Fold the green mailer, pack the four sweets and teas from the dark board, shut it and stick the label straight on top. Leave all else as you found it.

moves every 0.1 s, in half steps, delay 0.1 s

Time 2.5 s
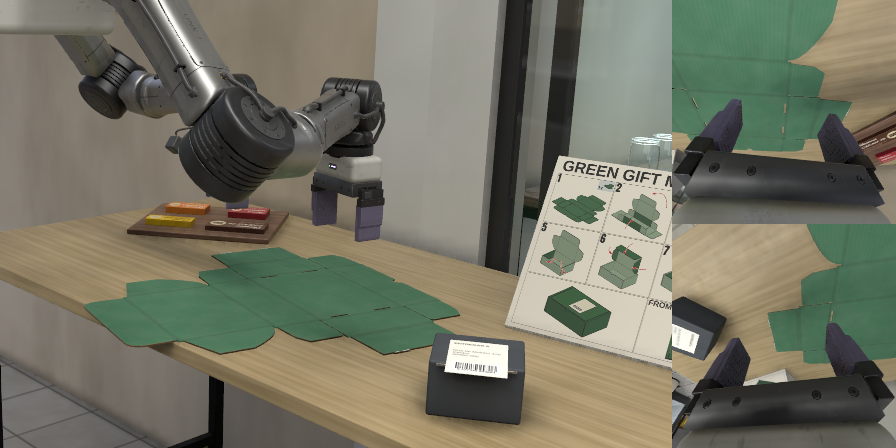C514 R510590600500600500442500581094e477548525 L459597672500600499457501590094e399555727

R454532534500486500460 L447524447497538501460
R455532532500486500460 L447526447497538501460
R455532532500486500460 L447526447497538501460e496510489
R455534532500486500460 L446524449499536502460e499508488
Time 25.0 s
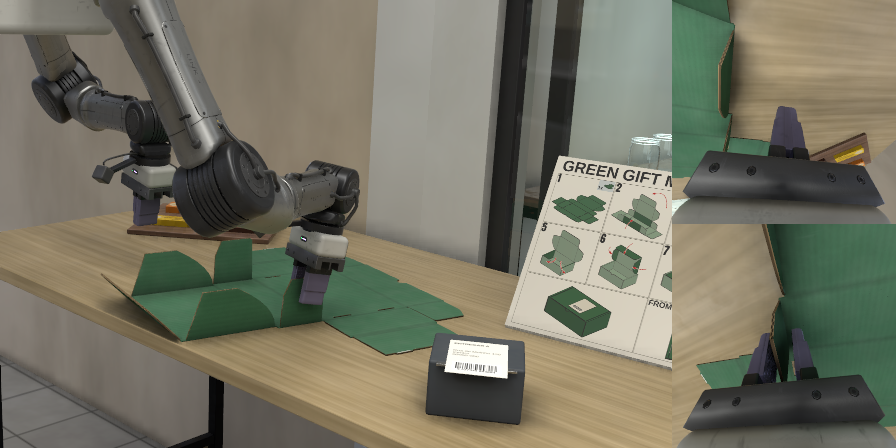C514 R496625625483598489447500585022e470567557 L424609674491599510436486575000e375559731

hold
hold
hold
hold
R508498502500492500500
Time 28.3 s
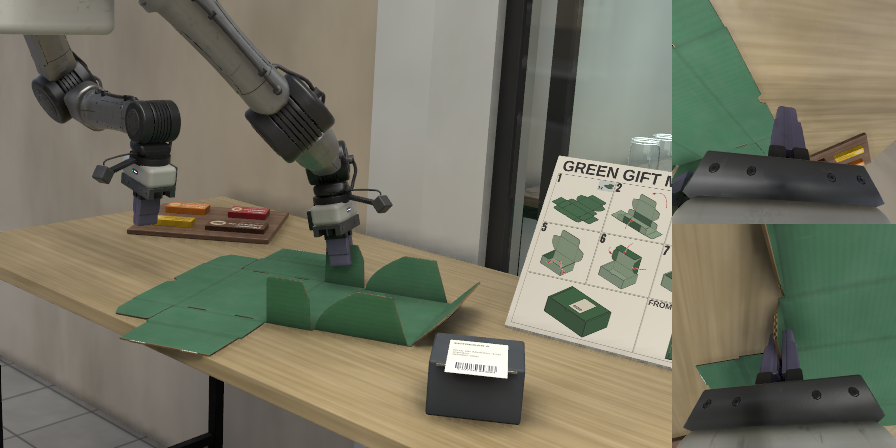C514 R510625680519598493467499405002e488551608 L424609674491599510436486575000e375559731

R459500532502454501500
R456500528500454500500
R455500526500454500500
R457500522500454500500e502494505
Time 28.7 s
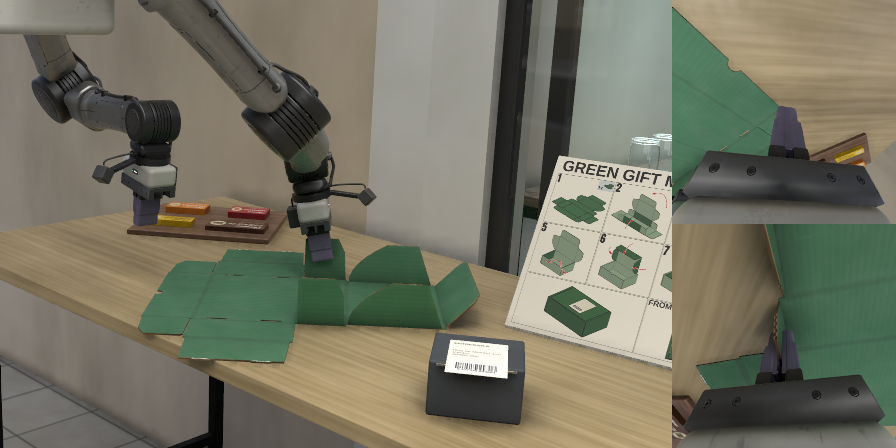C514 R501625687521598500503500400002e487551610 L424609674491599510436486575000e375559731

R457500518500454500500
R456500515500454500500
R455500512500454500500
R461498509500458500500
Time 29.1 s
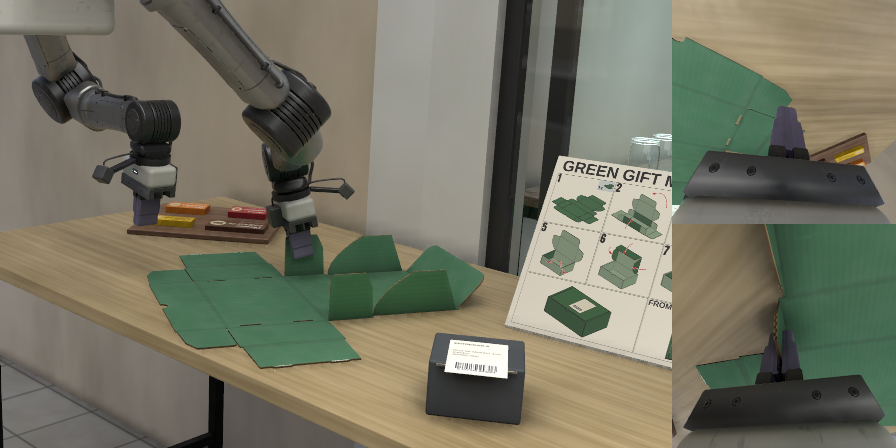C514 R493625691520598507534500406002e487550612 L424609674491599510436486575000e375559731

R469498506502464501500
R477500503500474500500
R484500501500482500500
hold
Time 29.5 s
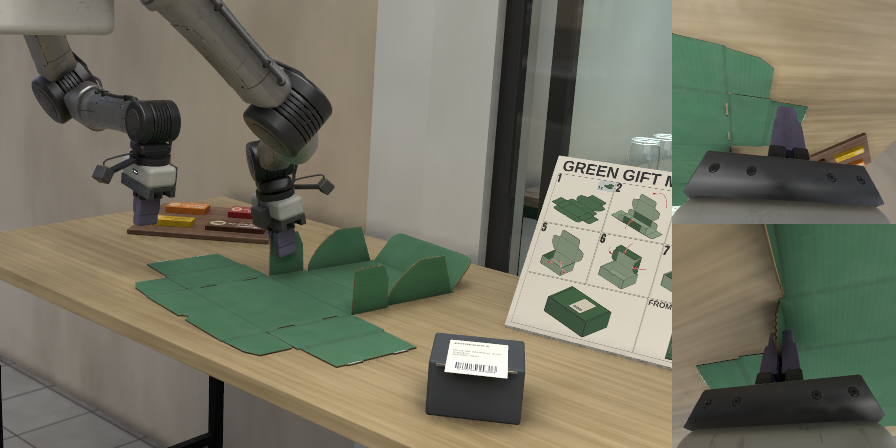C514 R484625692517598513562500421002e487550611 L424609674491599510436486575000e375559731

R498500499
R501500498500500500500
hold
R500500500500500500514
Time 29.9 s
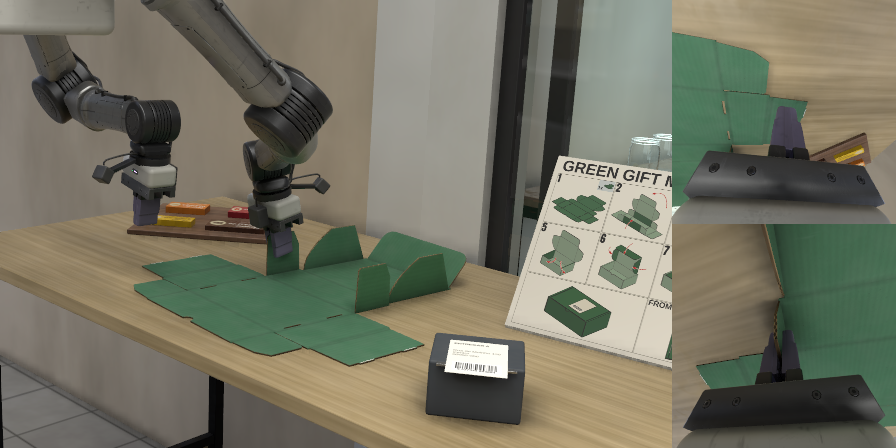C514 R483625693516598514565500424002e487550611 L424609674491599510436486575000e375559731

hold
hold
hold
hold
hold
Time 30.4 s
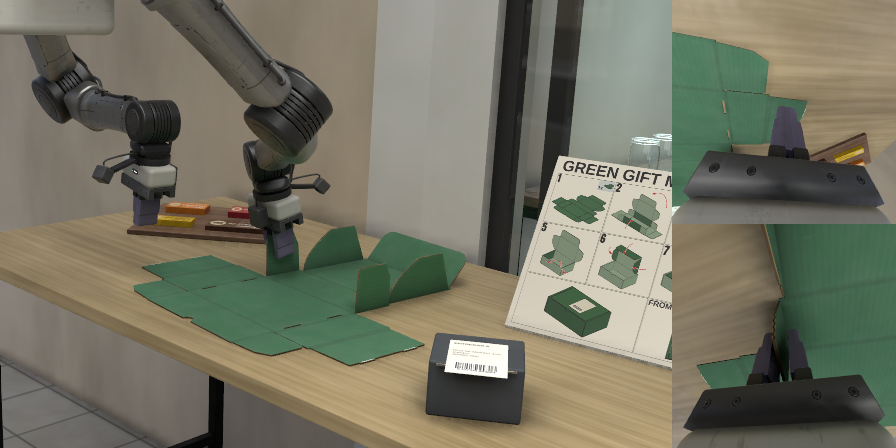C514 R483625693516598514565500424016e487550611 L424609674491599510436486575000e375559731

R500492500
R497454497
R497418488499508502500
R503426460500532504500
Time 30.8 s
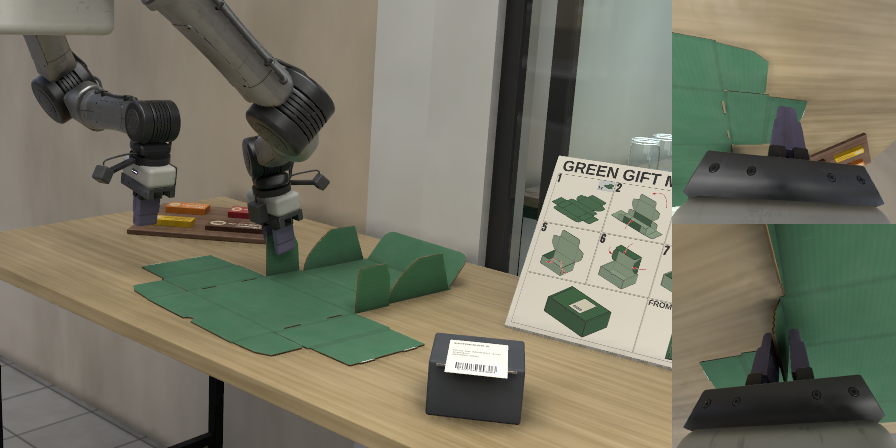C514 R483623692516598514565500424016e489548610 L424609674491599510436486575000e375559731

R507456431500558509500
R507486413499572511500
R508500411499578511493
R509504412500578513500
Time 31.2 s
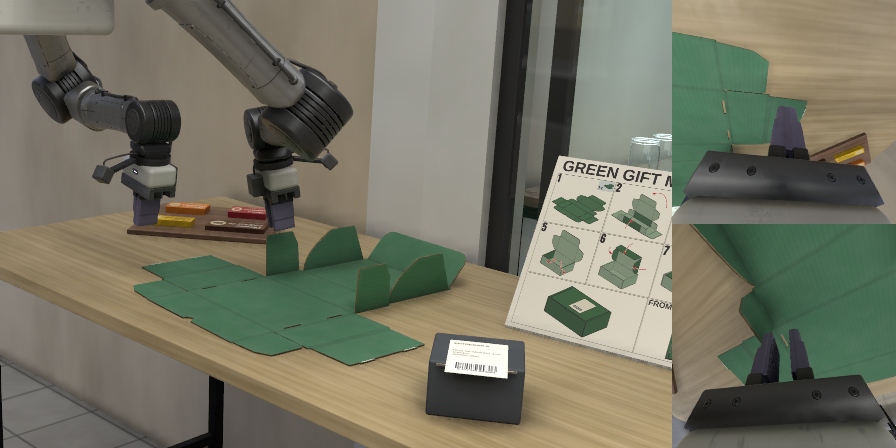C514 R483610682515598510539503408016e494549597 L424609674491599510436486575000e375559731

R509506412500578513484
R510506410499578511500
R507506413499576511500
R509506414499576511500
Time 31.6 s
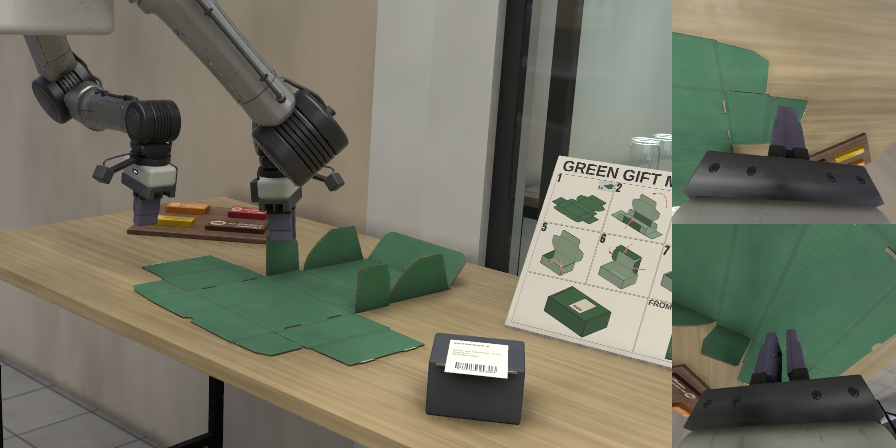C514 R485611660509600502474504404006e492554579 L424609673491599510436486575000e375559731

R509506412499578511500
R509506412501578507500
R509510414502576501500
R510514415500576496500
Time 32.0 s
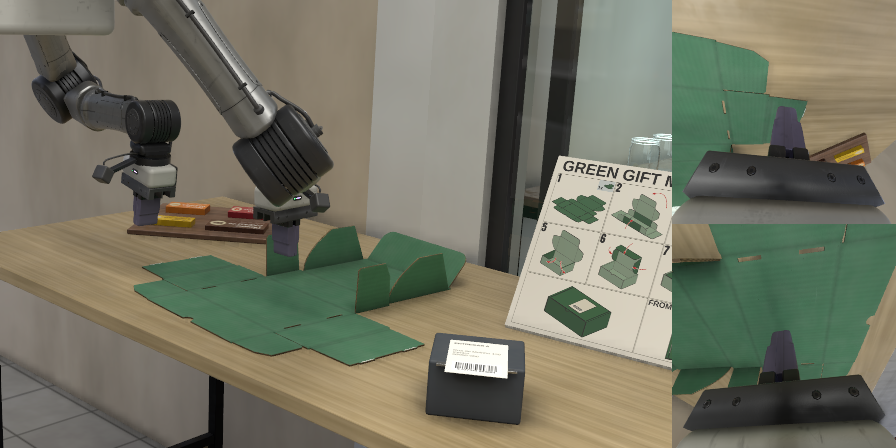C514 R487612643502600500429501429000e487557560 L424609674491599510436486575000e375559731

R512514415498578495500
R513514414499578493500
R511514413500576491500 L500502500
R509516412499578493500 L498516499
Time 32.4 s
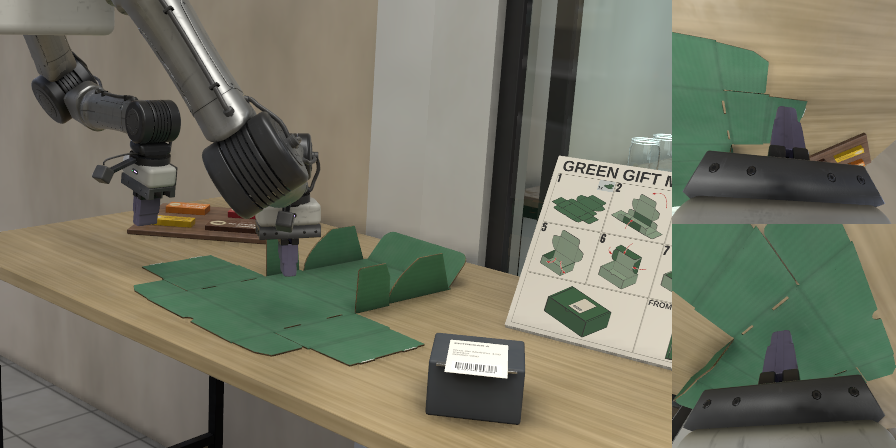C514 R489615622505600498401505488000e480557542 L424609674491599510436486575000e375559731

R511514413499578493500 L498534499
R511514413500576491500 L498552499
R511518413500576491500 L498564499
R508538425499566493500 L496568498500502500500e498510486
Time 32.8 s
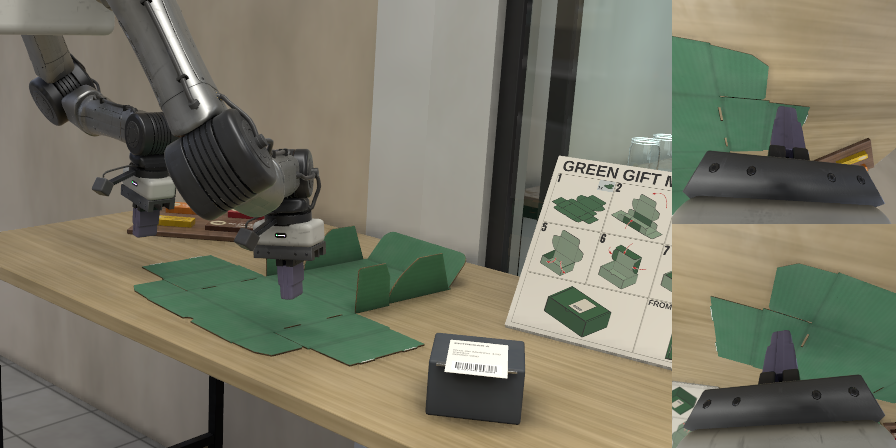C514 R492618603509599493411511545000e471554528 L424616674491599510436486575000e374560730

R507560442500552496500 L496566498e500510485
R503562469499530497500 L498552499e500508487
R501550489 L498534499
R500528500 L501516503
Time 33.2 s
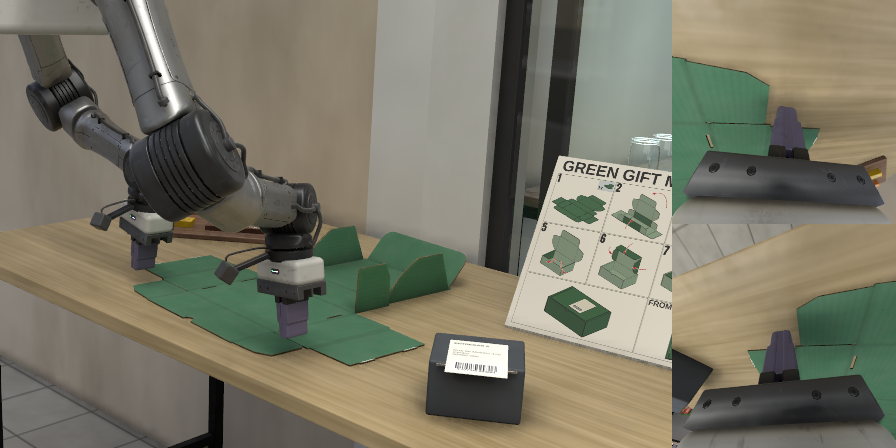C514 R493629590509599489436514575000e463554523 L423630673491599511436486576000e374563726

hold
L500500500
hold
R500502500 L499502497
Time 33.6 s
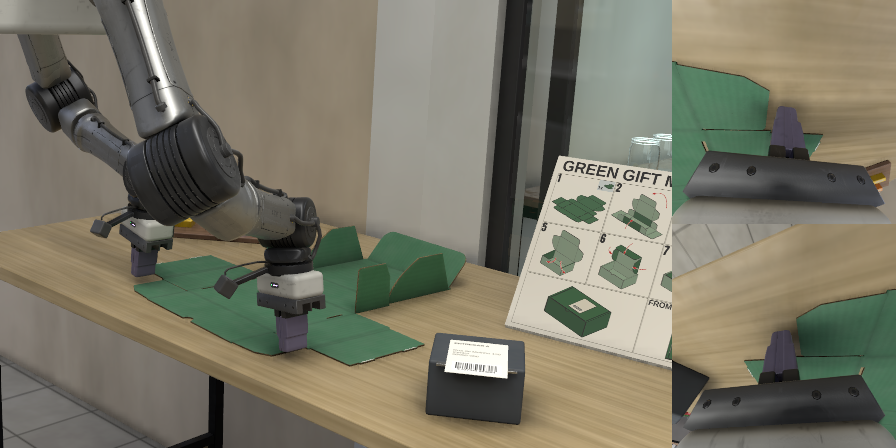C514 R493632590509599489436514576000e463555524 L423632673491599511436486576000e374563726

R502512501 L499512497
R502520501 L501522494
R495514506 L504516491
R490504513 L510506487
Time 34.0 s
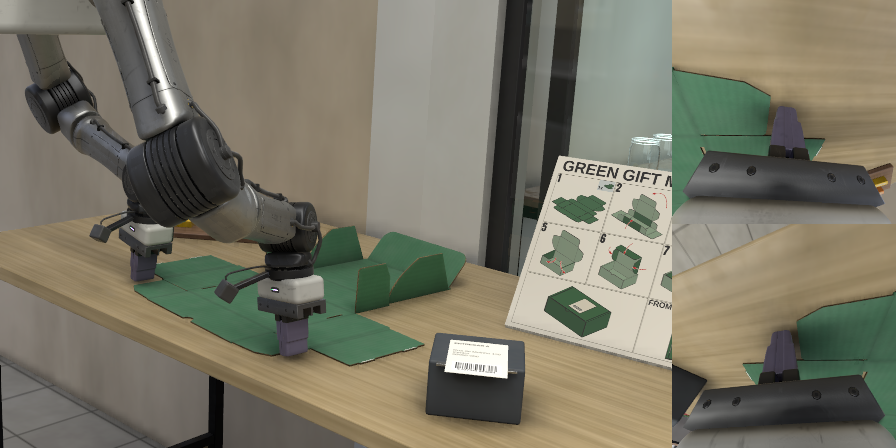C514 R493635590509599489436514575000e462556525 L423634673491599510436486576000e374564724

R489502515 L513502486
R491500509 L513502486
R496498505 L509498491
R496492505 L509494491
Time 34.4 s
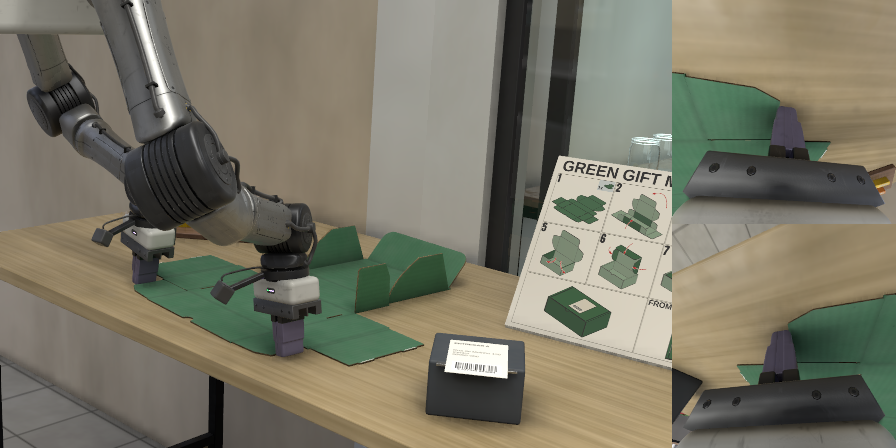C514 R492635592510599489436515576000e462558526 L424635671490599511436485575000e375565723

R495478506 L509480491
R491468509 L509466491
R486462516 L513458486
R484464517505500502500 L516460483497500497500
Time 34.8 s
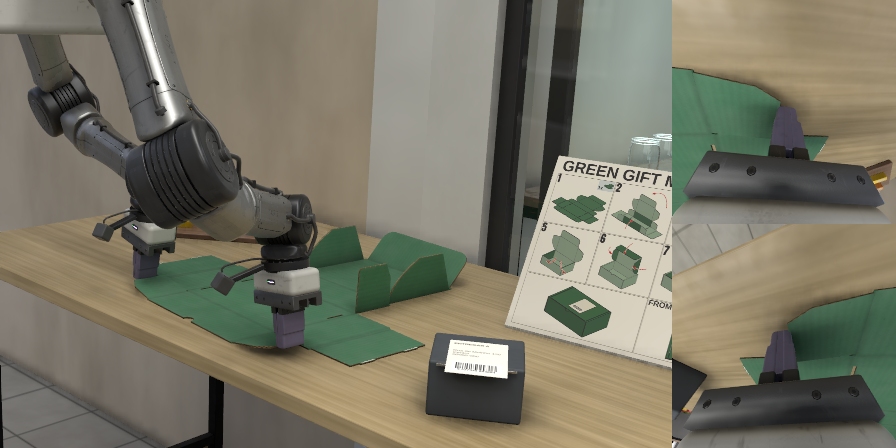C514 R492632592510599488436516575000e462557525 L424632670490599512436485575000e376564723

R497498501510500507500 L503496499493500492500e492494514
R515536482512500512500 L485534518485500489500
R511548485514500513500 L485546518484500486500
R502536495515500511500 L495534506488500488500
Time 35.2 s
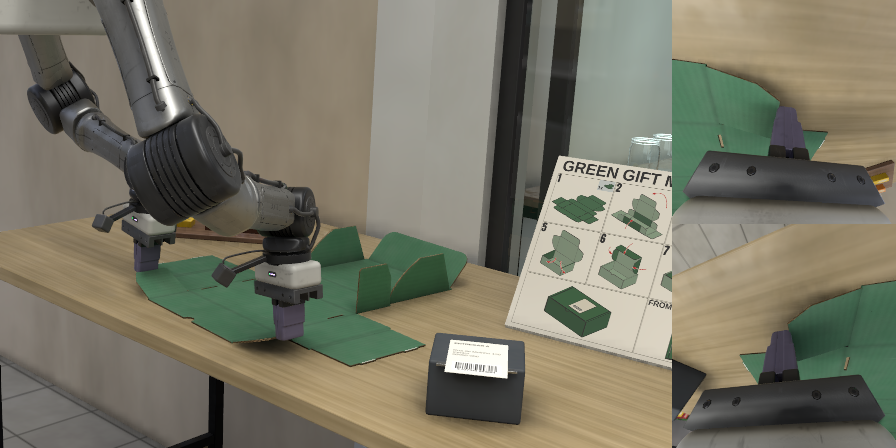C514 R491629592507599492436511576000e463555523 L425629670493599508436489576000e373563726

R497516503 L504516495493500492500
R494498508503500503500 L509500491
R492478512 L509478489
R489460515 L513460486
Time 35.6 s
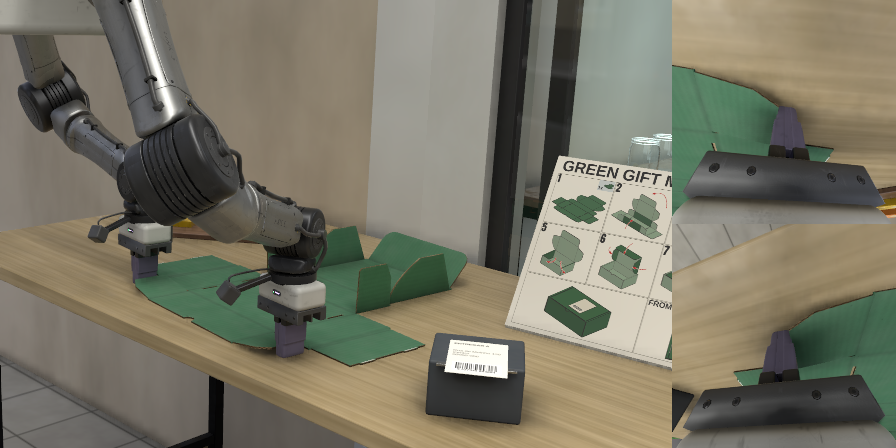C514 R492635591500600500435500576000e462555523 L424635671500600501435500576000e370563726

R481452522 L519452478
R474454528 L527452470498500499500e529502494
R467458538 L533456460e540506485
R460466543 L539464454e545510474
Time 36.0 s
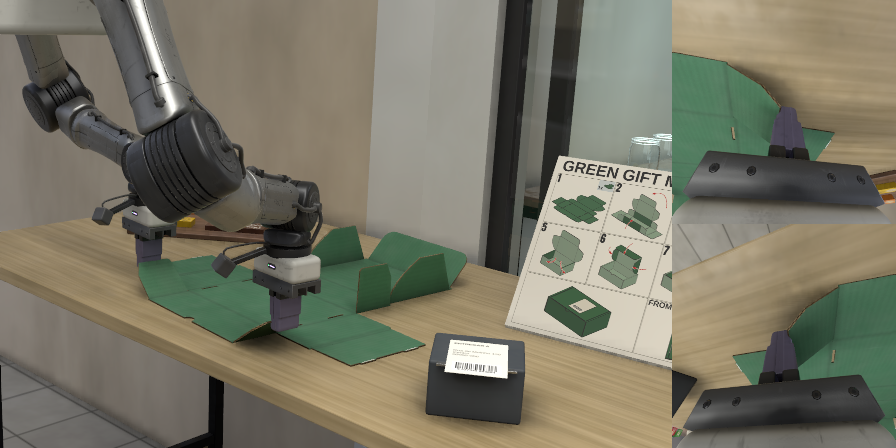C514 R489625595500600500435500576000e463554522 L427625667500600501435499576000e373563726

R456480548 L542480451
R459492547 L541492453
R459500547 L541500453
R459508547 L541506453
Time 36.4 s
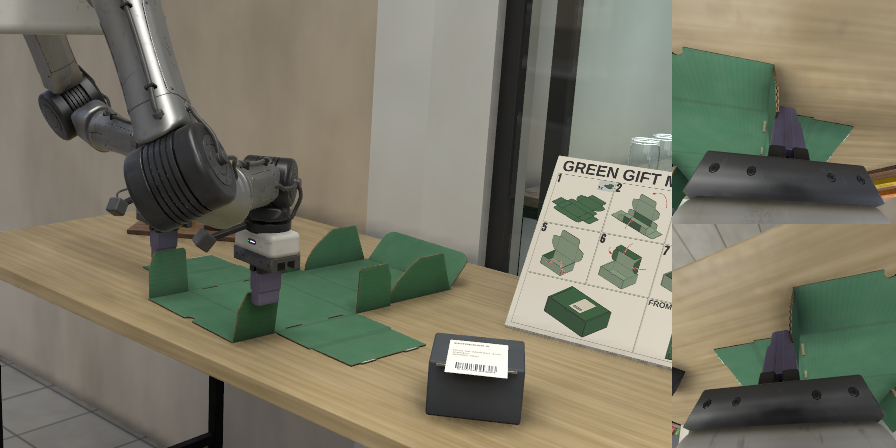C514 R480620605500600500435500576000e461559527 L436620657500600500435500576000e383566719

R462520544 L539518454
R464532541 L535532461e536510459
R470540532 L528540469e527508464
R478542525 L522542477e518506466
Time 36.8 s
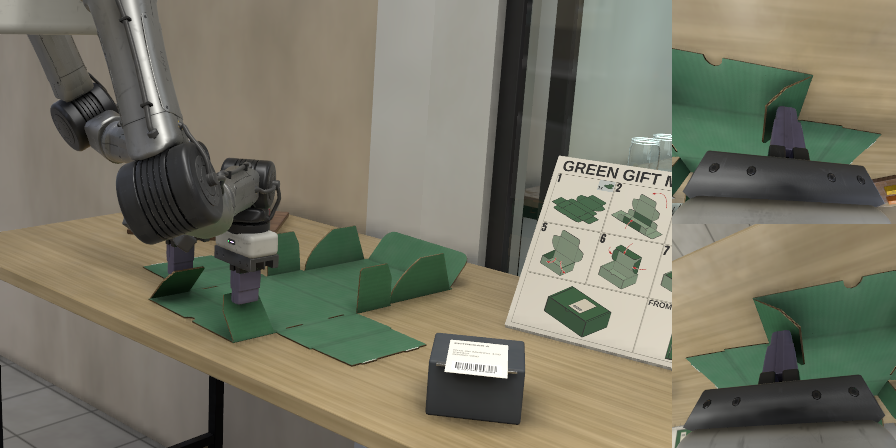C514 R472624615500600500435500576000e456565536 L444624647500600500435500576000e391569709

R486538516 L512538483e509504476
R494530508 L506528492
R499520502 L502520496
R500512500 L501514498
